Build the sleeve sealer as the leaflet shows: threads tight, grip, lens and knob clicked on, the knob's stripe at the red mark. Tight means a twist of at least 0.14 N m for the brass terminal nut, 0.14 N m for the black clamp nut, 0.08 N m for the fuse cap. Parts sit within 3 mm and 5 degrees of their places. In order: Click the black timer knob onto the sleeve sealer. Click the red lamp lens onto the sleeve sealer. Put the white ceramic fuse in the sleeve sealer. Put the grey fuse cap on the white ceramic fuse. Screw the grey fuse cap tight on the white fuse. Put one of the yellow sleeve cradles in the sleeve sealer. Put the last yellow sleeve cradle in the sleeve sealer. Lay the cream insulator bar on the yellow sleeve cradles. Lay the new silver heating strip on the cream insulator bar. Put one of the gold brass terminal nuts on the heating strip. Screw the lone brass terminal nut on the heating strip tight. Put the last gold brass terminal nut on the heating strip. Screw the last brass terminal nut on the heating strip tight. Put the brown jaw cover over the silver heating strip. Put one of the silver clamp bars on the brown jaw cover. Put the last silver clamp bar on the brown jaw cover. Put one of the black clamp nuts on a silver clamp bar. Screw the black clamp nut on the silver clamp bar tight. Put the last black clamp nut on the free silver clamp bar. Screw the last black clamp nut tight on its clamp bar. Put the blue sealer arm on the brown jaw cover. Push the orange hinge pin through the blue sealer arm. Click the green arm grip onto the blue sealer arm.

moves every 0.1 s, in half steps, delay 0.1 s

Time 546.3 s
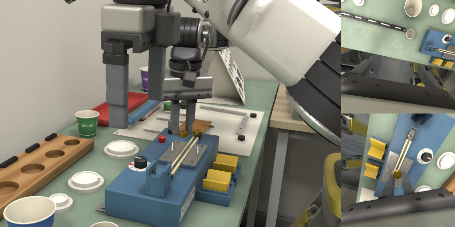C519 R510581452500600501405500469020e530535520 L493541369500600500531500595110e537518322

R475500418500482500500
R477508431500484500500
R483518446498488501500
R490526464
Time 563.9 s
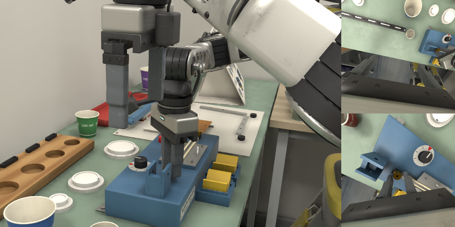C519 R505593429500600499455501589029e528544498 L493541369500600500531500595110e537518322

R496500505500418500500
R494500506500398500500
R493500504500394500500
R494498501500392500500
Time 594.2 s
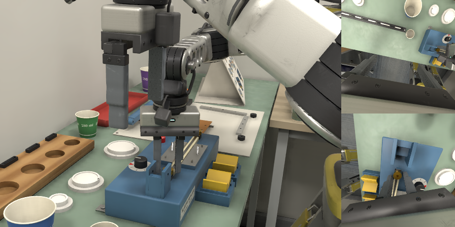C519 R503593430501600500402501481029e527538498 L493541369500600500531500595110e537518322

R497500499500458500500
R500500500
hold
hold
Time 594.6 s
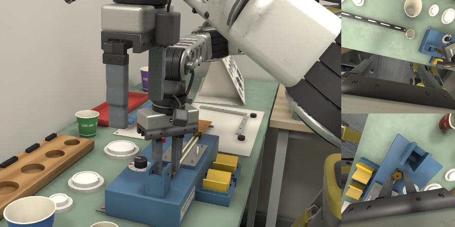C519 R502593430501600500411501454029e526538498 L493541369500600500531500595110e537518322

R500500500500500500490
hold
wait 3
R500500500500500500497
R500500500500516500500
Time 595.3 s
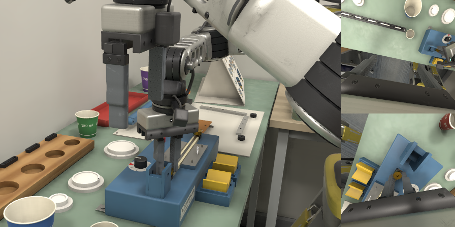C519 R503593430501600501411501454021e526538498 L493541369500600500531500595110e537518322

R503500501500544500500
R503500501500564500500
R503500501500570500500
R503500501500572500500
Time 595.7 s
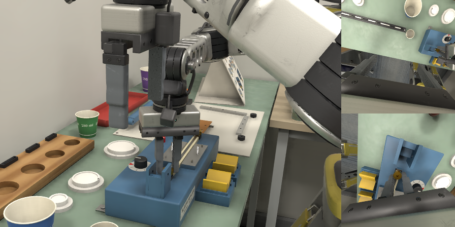C519 R503593430501600500401501486021e527538498 L493541369500600500531500595110e537518322

R504500500500572500500
R504500498500572500500
R504500498500570500500e504514500
R504500498500570500500
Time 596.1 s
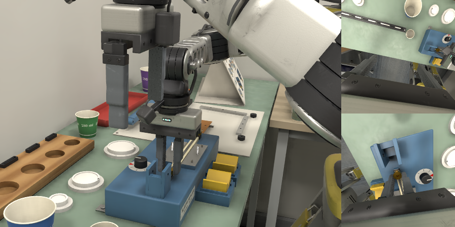C519 R504593430501600500410501544021e527540498 L493541369500600500531500595110e537518322

R504500498500572500500
R503500496500572500500
R503500496500570500500
R503500496500556500500
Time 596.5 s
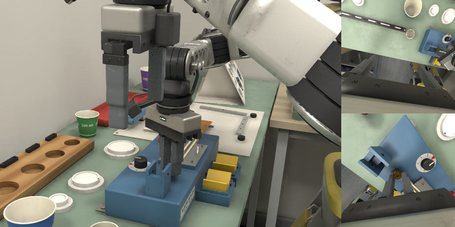C519 R505593429501600499439501579021e527542498 L493541369500600500531500595110e537518322

R502500499500528500500
hold
hold
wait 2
R500500500500500500508
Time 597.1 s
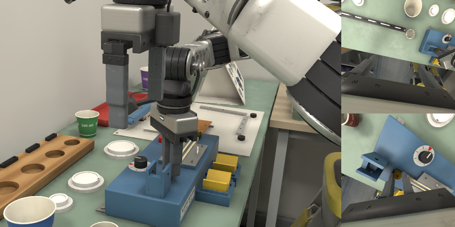C519 R505593429500600499454501589021e528543498 L493541369500600500531500595110e537518322

hold
hold
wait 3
R500500500500476500500
R497500504500434500500
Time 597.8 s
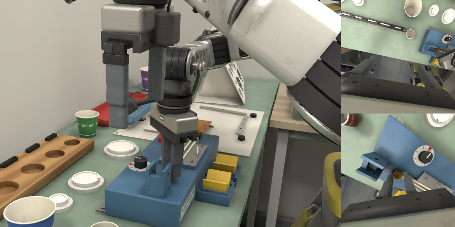C519 R505593429500600499454501589029e528543498 L493541369500600500531500595110e537518322

R496500505500404500500
R494500506500396500500
R495500503500394500500
R495500503500392500500e498494501
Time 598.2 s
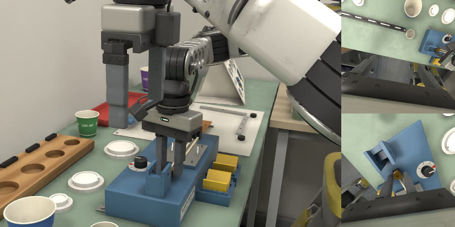C519 R504593430501600500412501548029e527540498 L493541369500600500531500595110e537518322

R494500501500392500500
R495498498500394500500
R495498498500418500500
R497500499500458500500
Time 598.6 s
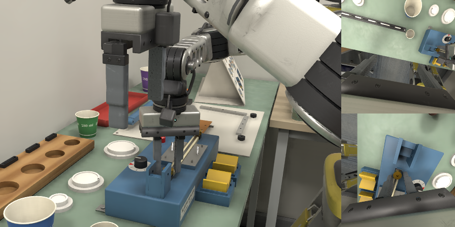C519 R503593430501600501407501464029e527537498 L493541369500600500531500595110e537518322

hold
hold
R500500500500500500490
hold
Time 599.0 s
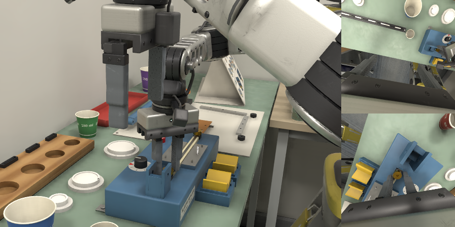C519 R502593430501600501411501454029e526537498 L493541369500600500531500595110e537518322

R500500500
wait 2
R500500500500500500497
R500500500500506500500
R503500501500530500500
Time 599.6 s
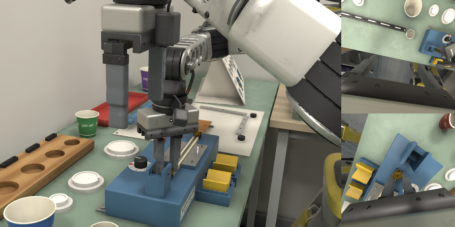C519 R502593430501600501411501454021e526537498 L493541369500600500531500595110e537518322

R504500500500556500500
R504500500500568500500
R504500500500570500500
R504500500500570500500
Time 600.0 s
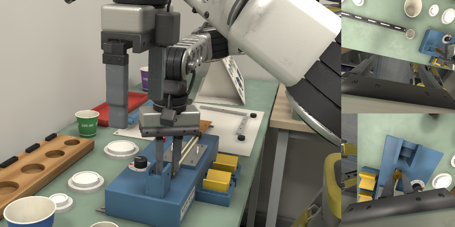C519 R503593430501600500400501493021e527538498 L493541369500600500531500595110e537518322

R504500500500572500500
R504500498500572500500e503514501
R504500498500572500500
R504500498500570500500
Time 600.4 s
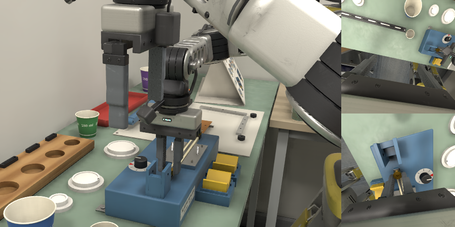C519 R504593430501600500407501538021e527540498 L493541369500600500531500595110e537518322

R503500496500570500500
R503500496500572500500
R503500496500566500500
R501500497500542500500
